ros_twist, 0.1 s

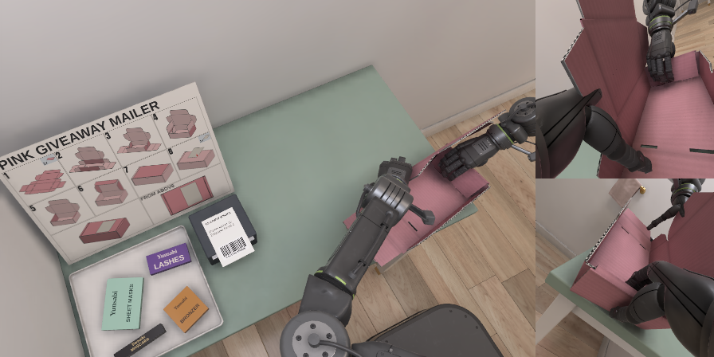R 489 -115 805, -1 26 -97, -1 97 26, 22, tips 15 26 106, 17 57 104, 3 65 104, -10 62 102, -23 72 92. L 497 80 898, -4 -18 -98, -69 72 -11, 81, tips 13 9 103, 15 -94 101, 3 -88 105, -10 -82 102, -23 -83 88. Base. Camera 296 489 1738, 38 -17 -91, -43 -90 0

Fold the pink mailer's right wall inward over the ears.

right_twist: {linear: {x: 0.000, y: 0.000, z: 0.000}, angular: {x: 0.00, y: 0.00, z: 0.00}}
right_gripper: {position: 0.007}
right_thumb: {thumb_x: 0.000, thumb_y: 0.000, thumb_z: 0.000}
right_index: {index_x: 0.000, index_y: 0.000, index_z: 0.000}
right_middle: {middle_x: 0.000, middle_y: 0.000, middle_z: 0.000}
right_ring: {ring_x: 0.000, ring_y: 0.000, ring_z: 0.000}
right_little: {little_x: 0.000, little_y: 0.000, little_z: 0.000}
left_twist: {linear: {x: 0.000, y: 0.000, z: 0.000}, angular: {x: 0.00, y: 0.00, z: 0.00}}
left_gripper: {position: 0.081}
left_thumb: {thumb_x: 0.000, thumb_y: -0.014, thumb_z: -0.001}
left_index: {index_x: 0.010, index_y: -0.002, index_z: -0.009}
left_middle: {middle_x: 0.000, middle_y: 0.000, middle_z: 0.000}
left_ring: {ring_x: 0.000, ring_y: -0.027, ring_z: 0.001}
left_little: {little_x: 0.000, little_y: 0.000, little_z: 0.000}
cmd_vel: {linear: {x: 0.000, y: 0.000}, angular: {z: 0.00}}
